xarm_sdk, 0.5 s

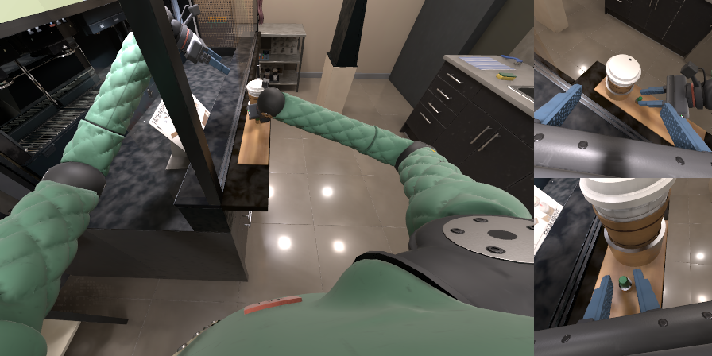R 819 -253 1125, 76 -3 -65, -4 -100 0, 30. L 899 -149 1306, 2 -77 -64, -100 -3 0, 110. Base. Camera 139 -32 1571, 59 -23 -77, -36 -93 0
right.set_servo_cartesian([818.6, -252.6, 1125.2, -179.8, -49.4, -2.3])
right.set_gripper_position(231)
left.set_servo_cartesian([899.4, -149.0, 1306.0, -179.7, -50.3, -88.8])
left.set_gripper_position(850)
base.move(0.0, 0.0, 0.0)

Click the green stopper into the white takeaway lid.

right.set_servo_cartesian([822.5, -252.7, 1120.6, -179.8, -49.5, -2.2])
right.set_gripper_position(53)
left.set_servo_cartesian([898.8, -148.9, 1306.4, -179.6, -50.3, -88.8])
